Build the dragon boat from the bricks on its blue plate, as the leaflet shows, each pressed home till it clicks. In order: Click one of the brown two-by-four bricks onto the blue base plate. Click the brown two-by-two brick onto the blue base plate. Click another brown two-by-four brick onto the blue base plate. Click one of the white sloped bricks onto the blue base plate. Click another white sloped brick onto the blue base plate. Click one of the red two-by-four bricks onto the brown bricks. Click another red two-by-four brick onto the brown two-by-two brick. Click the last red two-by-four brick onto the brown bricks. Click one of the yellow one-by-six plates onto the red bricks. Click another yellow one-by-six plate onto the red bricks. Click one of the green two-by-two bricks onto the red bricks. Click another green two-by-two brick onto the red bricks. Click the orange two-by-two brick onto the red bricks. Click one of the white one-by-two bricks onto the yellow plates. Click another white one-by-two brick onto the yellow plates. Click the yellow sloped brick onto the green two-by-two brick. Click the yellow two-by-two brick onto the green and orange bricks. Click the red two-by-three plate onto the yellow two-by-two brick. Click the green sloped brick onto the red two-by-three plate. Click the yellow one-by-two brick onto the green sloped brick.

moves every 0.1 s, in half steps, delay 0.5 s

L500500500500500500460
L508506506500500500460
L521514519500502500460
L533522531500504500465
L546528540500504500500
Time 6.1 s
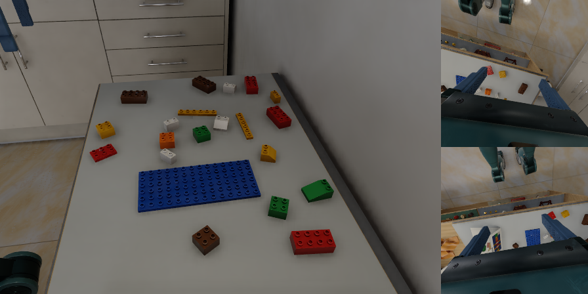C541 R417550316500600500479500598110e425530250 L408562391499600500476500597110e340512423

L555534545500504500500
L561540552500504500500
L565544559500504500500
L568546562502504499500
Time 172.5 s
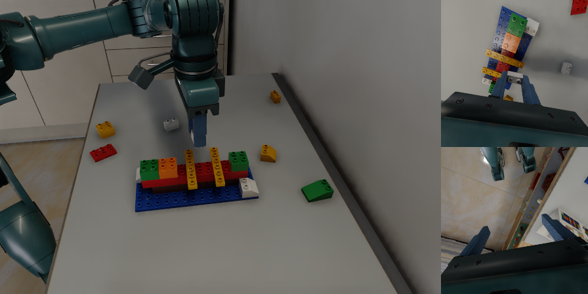C541 R402550273500600500573500568110e349529233 L494593355499600500473500596031e463564417

L499512498
L500508500
L500504500
L500502500
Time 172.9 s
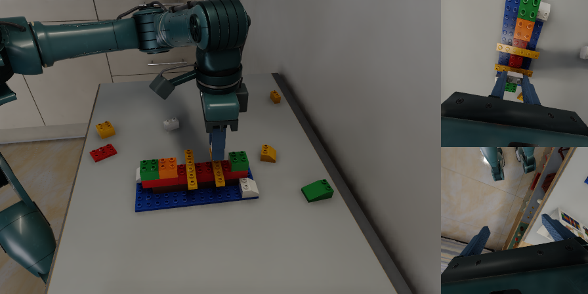C541 R402550273500600500573500568110e349530233 L500597351498600500484499599031e466567413

hold
hold
L498502501500498500500
hold
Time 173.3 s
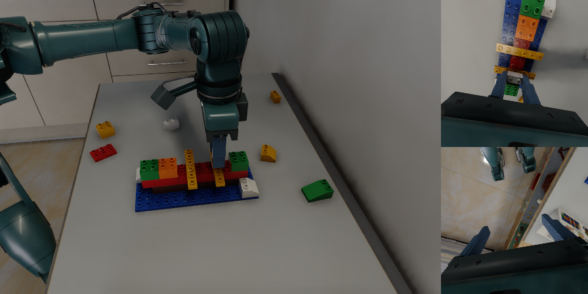C541 R402550273500600500573500568110e349530233 L500600351499600500484500599031e465567413

L498504501500498500500
L498506501
L500508500
L500508500
L499508498
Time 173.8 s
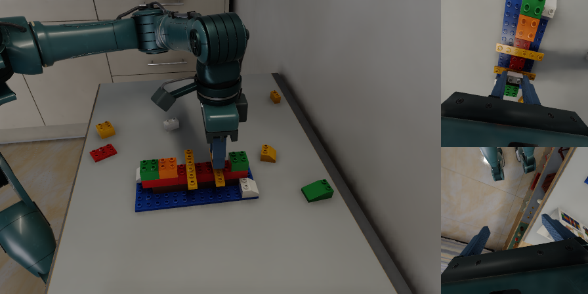C541 R402550273500600500573500568110e349530233 L500600351499600500483500599031e465567414

hold
hold
hold
L500508500
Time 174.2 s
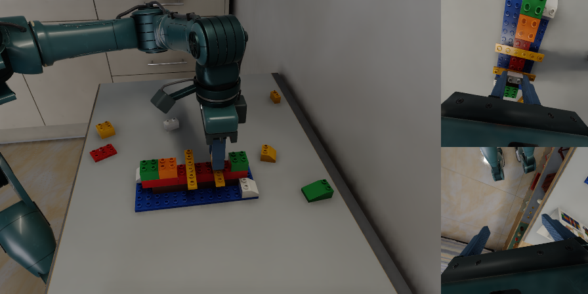C541 R402550273500600500573500568110e349529233 L500601351499600500483500598031e465567414

L500510500
L500512500
L500514500
hold
hold
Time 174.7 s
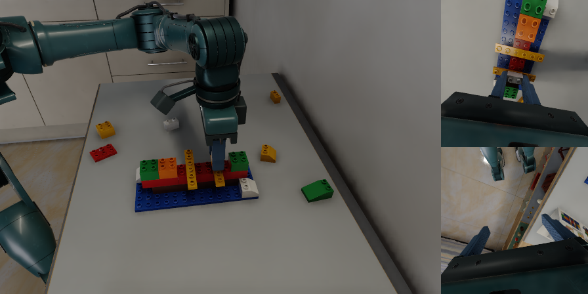C541 R402550273500600500573500568110e349530233 L500601351500600500482500598031e465567414

L500510500
L500506500
L500500500
L500496500
L500494500
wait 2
